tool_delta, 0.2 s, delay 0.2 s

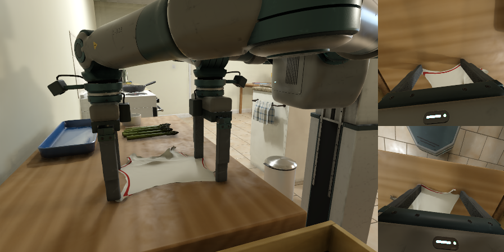R 44 222 507, -1 100 0, 31 0 -95, 128. L -165 222 441, 1 100 0, -28 0 96, 126. Base. Camera 235, 0 24 97, 100 2 0

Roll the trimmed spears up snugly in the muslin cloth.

R507499505499501500501 L502499505500501500501 B500500500
